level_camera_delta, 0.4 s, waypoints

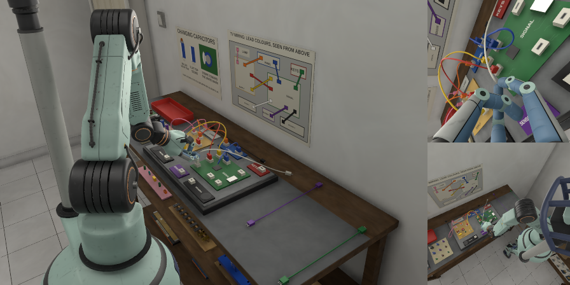R -116 667 1115, 62 68 39, -58 73 -36, 12, tips 0 28 100, 7 3 145, -7 3 146. Base. Camera 758, -4 49 87, 100 8 0

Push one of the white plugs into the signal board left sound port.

R500515502500500500496t500501503i497499499m503499499 B500500500
